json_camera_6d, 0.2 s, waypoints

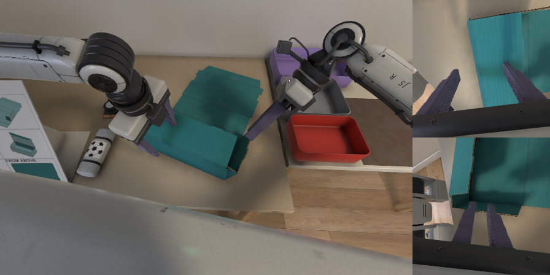R 124 -14 498, -52 63 57, 38 -43 82, 22. L -115 -1 495, 8 39 92, 42 -85 32, 86. Base. Head 12 58. Camera 543, 0 -53 -85
{"right": {"position": [0.124, -0.014, 0.498], "rotation": [-0.763, -0.646, 0.019, 0.383, -0.428, 0.818], "gripper": 0.022}, "left": {"position": [-0.115, -0.001, 0.495], "rotation": [-0.902, -0.365, 0.230, 0.424, -0.847, 0.320], "gripper": 0.086}, "base": [0.000, 0.000, 0.000], "head": [0.208, 1.012]}

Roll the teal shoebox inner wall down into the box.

{"right": {"position": [0.130, -0.004, 0.496], "rotation": [-0.790, -0.613, 0.010, 0.406, -0.510, 0.758], "gripper": 0.022}, "left": {"position": [-0.115, 0.000, 0.496], "rotation": [-0.902, -0.366, 0.230, 0.426, -0.844, 0.326], "gripper": 0.086}, "base": [0.000, 0.000, 0.000], "head": [0.208, 1.012]}
